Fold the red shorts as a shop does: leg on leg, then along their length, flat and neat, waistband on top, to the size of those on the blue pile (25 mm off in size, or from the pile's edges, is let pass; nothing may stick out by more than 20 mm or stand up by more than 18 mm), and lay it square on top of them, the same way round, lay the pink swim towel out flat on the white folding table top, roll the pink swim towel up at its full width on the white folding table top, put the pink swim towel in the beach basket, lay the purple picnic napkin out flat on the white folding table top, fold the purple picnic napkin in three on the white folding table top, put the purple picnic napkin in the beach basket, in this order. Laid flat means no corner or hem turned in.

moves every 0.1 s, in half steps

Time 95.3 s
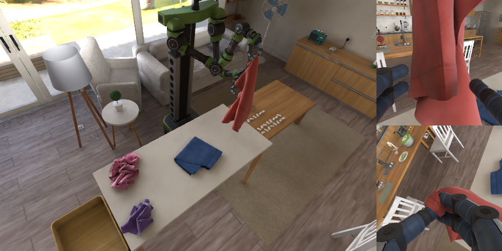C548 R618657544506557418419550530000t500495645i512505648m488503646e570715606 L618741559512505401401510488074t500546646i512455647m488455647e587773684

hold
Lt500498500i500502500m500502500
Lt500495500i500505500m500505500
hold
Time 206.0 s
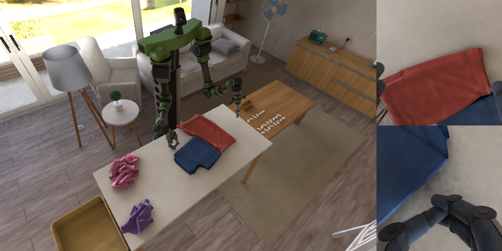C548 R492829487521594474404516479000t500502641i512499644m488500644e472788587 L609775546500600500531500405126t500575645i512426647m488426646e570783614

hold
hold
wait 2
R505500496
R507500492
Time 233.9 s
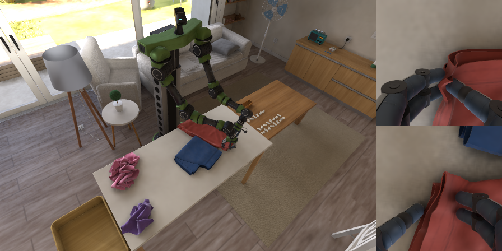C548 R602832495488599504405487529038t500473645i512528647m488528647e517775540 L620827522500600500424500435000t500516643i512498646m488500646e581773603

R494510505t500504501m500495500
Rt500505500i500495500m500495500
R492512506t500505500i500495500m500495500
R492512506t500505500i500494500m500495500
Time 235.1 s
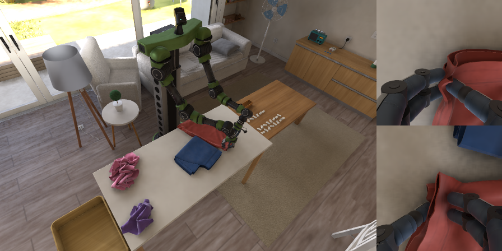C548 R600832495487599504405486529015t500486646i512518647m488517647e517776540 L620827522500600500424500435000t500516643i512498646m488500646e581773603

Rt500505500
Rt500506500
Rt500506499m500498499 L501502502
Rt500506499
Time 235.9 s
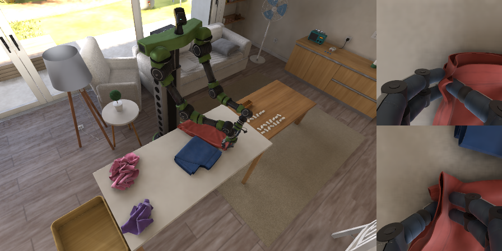C548 R600832495487599504405486529007t500495646i512520647m488519647e517776540 L620827522500600500424500435000t500516643i512498646m488500646e581773603

Rt500518489i500483494m500484494
R497506502t500527481i500474490m500475489 L501500502
R497496502t500528479i500472488m500472488 L501494502
R498486501i500474489m500473488 L501490502
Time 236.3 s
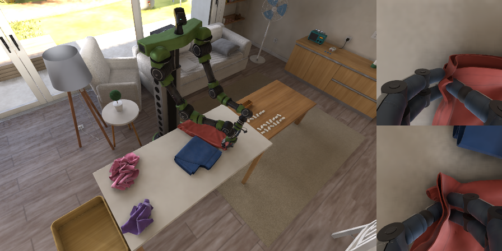C548 R600832495487599505405486529001t500499644i512517646m488517646e517776540 L620827522500600500424500435000t500516643i512498646m488500646e581773603

R498476501 L500486503
R498470501t500527481 L501486504
R498470504 L499484506
R497472502 L501482507
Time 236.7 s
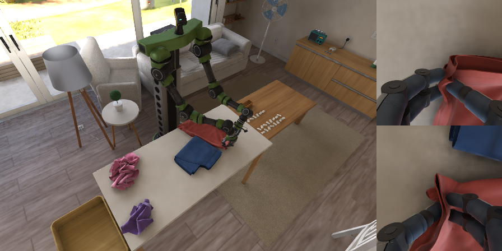C548 R600828495487599505405486529000t500499643i512516645m488516646e516776541 L620824522500600500424500435000t500516643i512498646m488500646e581774603

R497474502 L501480507
R496474501 L502482506
R494474502 L504480505
R494480502 L504484505
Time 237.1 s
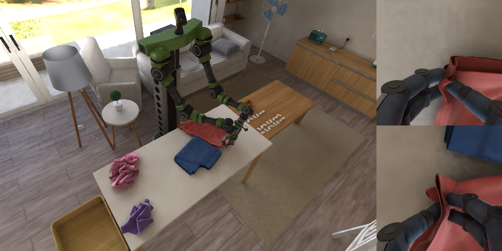C548 R599824495487599504405486529000t500499643i512516645m488516646e516776541 L621821522500600500424500435000t500516643i512499646m488500646e581774603

R497486502
L501496504
hold
hold
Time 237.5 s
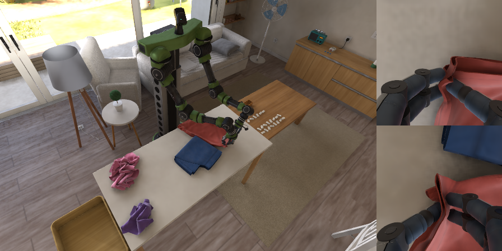C548 R598822495487599505405486529000t500499643i512516645m488516646e516776541 L621820522500600500424500435000t500516643i512499646m488500646e581773603

hold
R497492512498496497500 L501496514
R496484524498492494500 L500488526
R493476533497488490500 L499484537
R494472538499488488500 L498482542
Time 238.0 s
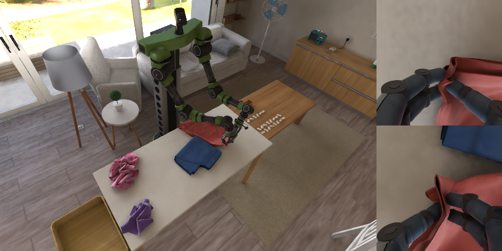C548 R598820498490599503404489526000t500499643i512516645m488515646e514778542 L620818525500600500424500435000t500516643i512499646m488500646e580775605

R494472538497488487500 L499482544
R496472537497488490500 L499482541
R495482527 L501490530
R497490515499494496500
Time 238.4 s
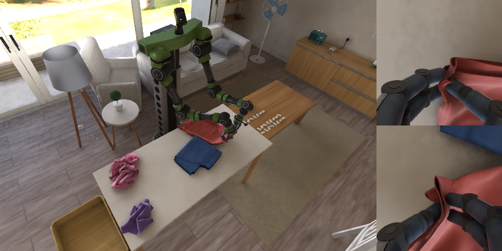C548 R597815503496600501402496520000t500499644i512516645m488515646e510781545 L620815530500600500424499435000t500516643i512499646m488501646e579777608

R498498507 L503500510
hold
hold
hold
R500500500 L502502506
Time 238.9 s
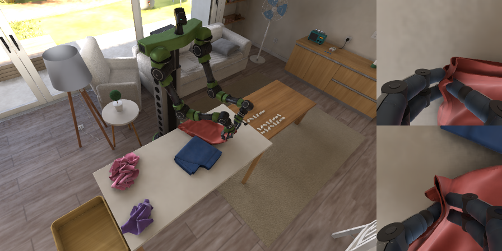C548 R597815504497600501402497519000t500499644i512516645m488515646e509781546 L620814531500600500424499435000t500516643i512499646m488501646e579777609

R500490500e490492490 L502492506e495486484
R500474500e490476490 L502476506e495468484
R500454500e490460490 L502456506e495452484
R498440501e491450489 L502442506e495442484
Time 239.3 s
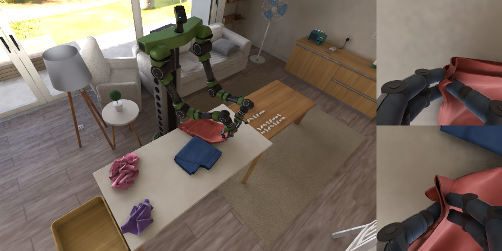C548 R597810504497600501402497519000t500498644i512516645m488515646e509778546 L620810531500600500424500435000t500516643i512499646m488501646e579774609

R498436501e491446489 L502438506e496438482
R498440501e491446489 L504442505e496438482
R500454500e487448490 L504454505e495440484
R500472500
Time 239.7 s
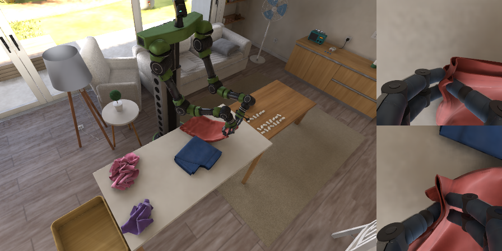C548 R597801504497600501402497519000t500498644i512516645m488515646e509769546 L620801531500600500424500435000t500516643i512499646m488501646e579765609

hold
hold
hold
hold
hold
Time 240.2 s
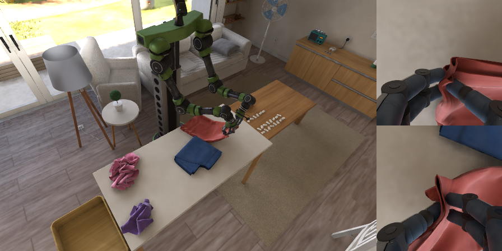C548 R597800504497600501402497519000t500498644i512516645m488515646e509767546 L620800531500600500424500435000t500516643i512499646m488501646e579763609

R494482518496496495500 L496484524488502497500
R484464535493494491500 L489468541473506495500
R477450549492490486500 L485454558464508493500
R472444555490490485500 L481448563458510492500
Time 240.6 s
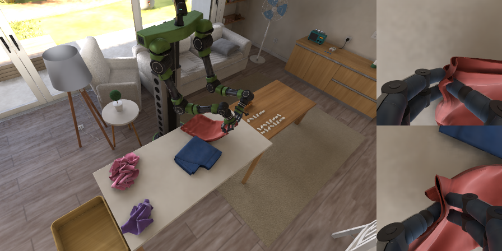C548 R595794509502600498401503516000t500498644i512516645m488515646e506769548 L618795536502599486422493438000t500516643i512499646m488501646e575767615

R473444557490488485500 L482448565458510492500
R475444555492490486500 L483450562458510492500
R475444555492488486500 L484450561458510492500
R475444555492488486500 L484450561458510492500
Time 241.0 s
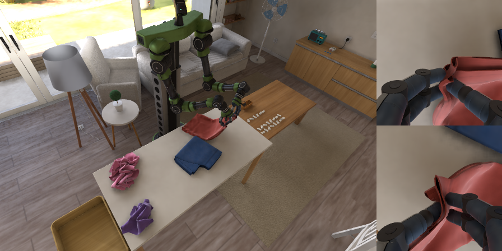C548 R591785518511599493401512510000t500498644i512516645m488514646e500772553 L615786544505593463418482445000t500516643i512499645m488501646e568772626

R475444555492488483500 L484450561458510492500
R473444557492490483500 L484450561458508492500
R475444555490490485500 L483450562458508492500
R473446557490490485500 L483450562458510492500
